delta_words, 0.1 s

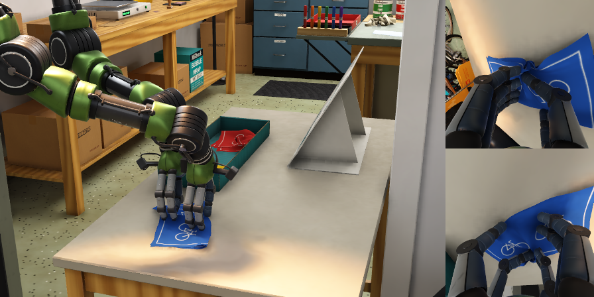R -53 604 1251, 0 100 -1, -32 -1 -95, 50, tips 0 -31 145, 12 37 146, -12 36 146. L -125 597 1250, -5 84 -54, 28 53 80, 0, tips 0 12 144, 12 -5 145, -12 -3 146. Base. Camera 621, 0 34 94, 100 1 0

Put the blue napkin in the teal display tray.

R left 1 down 2 near 1 tipaway 0 close 23t500513497i500489499m500489499 L right 0t500492496i500506497m500507497 B500500500
